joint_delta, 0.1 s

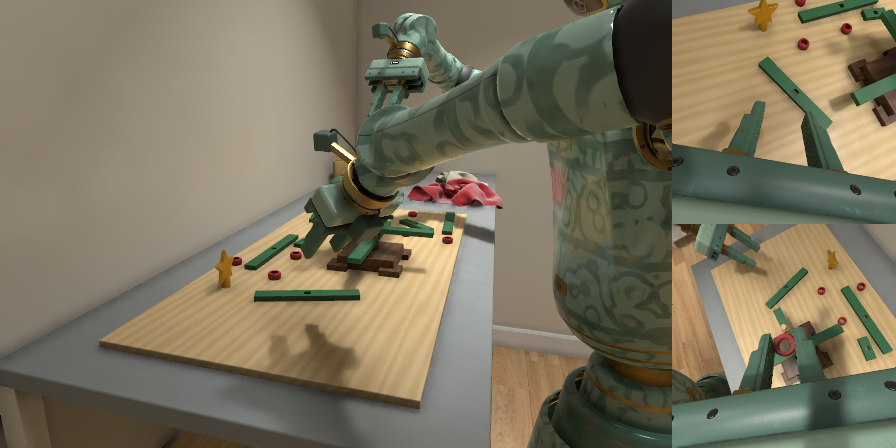R joints 117 56 -77 120 -94 76 -16, 480 -114 298, 29 61 -74, 90 -44 -1, 22. L joints 126 57 -123 120 -112 36 14, 550 171 128, 48 -49 -73, -72 -69 -1, 40. Torso joints 227. Base. Camera 456 823 341, 11 -96 -26, -99 -12 0

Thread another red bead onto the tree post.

R498483497493491495511478 L500500500500501500500500
